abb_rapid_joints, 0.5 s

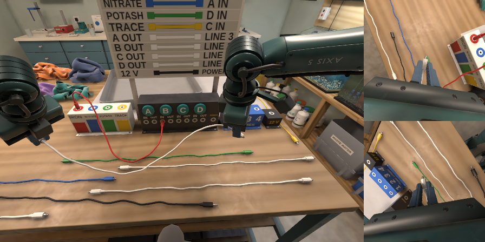R joints 120 37 -110 114 -83 89 10, 429 -173 1005, 17 -22 -96, -86 44 -26, 12. L joints 116 63 -109 123 -106 100 -69, 428 343 1004, 28 42 -87, 83 -56 -1, 12. Torso joints 355. Base. Camera 115 -5 1295, 78 -4 -62, -6 -100 0
T_ROB_R: MoveAbsJ [119.6,36.9,-110.4,113.9,-82.7,88.6,10.0], vmax, fine, tool0;
T_ROB_R: g_MoveTo 12.1;
T_ROB_L: MoveAbsJ [115.7,63.5,-108.7,122.9,-105.8,99.7,-68.8], vmax, fine, tool0;
T_ROB_L: g_MoveTo 12.1;
Set_torso [355.2];
Set_base [0.0,0.0,0.0];

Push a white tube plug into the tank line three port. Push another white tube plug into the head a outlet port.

T_ROB_R: MoveAbsJ [121.2,54.2,-109.4,119.5,-89.2,79.9,15.4], vmax, fine, tool0;
T_ROB_R: g_MoveTo 0.1;
T_ROB_L: MoveAbsJ [115.6,52.3,-106.0,124.9,-102.6,94.9,-71.2], vmax, fine, tool0;
T_ROB_L: g_MoveTo 0.2;
